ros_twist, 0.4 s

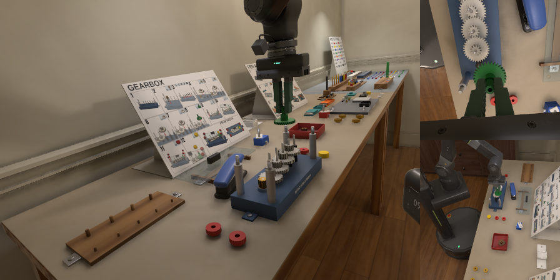R 344 -302 165, 0 0 -100, 84 -54 0, 11. Base. Camera 437 336 287, 14 -95 -28, -99 -11 -12

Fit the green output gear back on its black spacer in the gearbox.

twist: {linear: {x: -0.040, y: 0.025, z: -0.049}, angular: {x: 0.00, y: 0.00, z: 0.00}}
gripper: {position: 0.000}
cmd_vel: {linear: {x: 0.000, y: 0.000}, angular: {z: 0.000}}
